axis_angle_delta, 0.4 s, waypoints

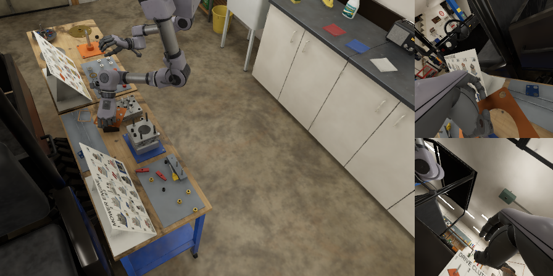R 412 -2 285, 64 69 -33, 11 34 93, 30, tips 15 24 125, 22 69 125, 5 70 125, -13 69 122, -33 70 109. L 238 402 197, 0 0 -100, 14 -99 0, 12, tips 16 -26 109, 22 -63 110, 5 -43 69, -11 -41 61, -27 -38 55. Base. Camera -319 1189 1256, 6 -62 -78, -97 -21 9

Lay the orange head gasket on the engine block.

right position: 0.0 0.0 0.0; gripper: 3.0; thumb: 0.0 0.0 0.0; index: 0.0 0.0 0.0; middle: 0.0 -0.1 0.0; ring: 0.0 0.1 0.0; little: 0.0 0.0 0.0
left position: -0.9 -2.4 0.3; rotation: -0.01 0.00 -1.00 25.9; gripper: 0.0; thumb: 0.1 -0.3 -0.2; index: 0.0 0.4 -0.2; middle: 0.0 0.0 0.0; ring: 0.0 0.1 0.1; little: 0.0 0.0 0.0
base: 0.0 0.0 0.0
